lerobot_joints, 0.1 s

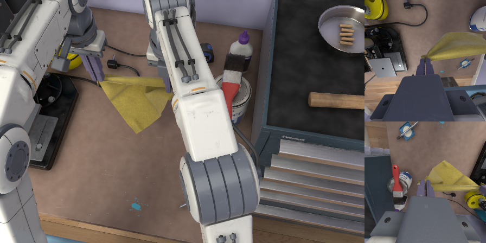R joints -25 25 69 0 86 -156, 700 11 253, 0 1 -100, -1 100 1, 3. L joints 0 17 81 0 82 0, 701 183 253, 0 -1 -100, 0 -100 1, 3. Torso joints 556. Camera 294 -100 924, 44 10 -89, 19 -98 -1
{"right_j1.pos": -24.8, "right_j2.pos": 24.7, "right_j3.pos": 69.2, "right_j4.pos": 0.3, "right_j5.pos": 86.0, "right_j6.pos": -155.5, "right_grip.pos": 4, "left_j1.pos": -0.1, "left_j2.pos": 16.5, "left_j3.pos": 81.5, "left_j4.pos": 0.3, "left_j5.pos": 81.9, "left_j6.pos": -0.1, "left_grip.pos": 3, "t1.pos": 556.5}

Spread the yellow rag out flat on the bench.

{"right_j1.pos": -24.8, "right_j2.pos": 24.9, "right_j3.pos": 68.8, "right_j4.pos": 0.0, "right_j5.pos": 86.5, "right_j6.pos": -155.5, "right_grip.pos": 8, "left_j1.pos": -0.1, "left_j2.pos": 16.5, "left_j3.pos": 81.5, "left_j4.pos": -0.1, "left_j5.pos": 81.9, "left_j6.pos": 0.0, "left_grip.pos": 5, "t1.pos": 556.5}
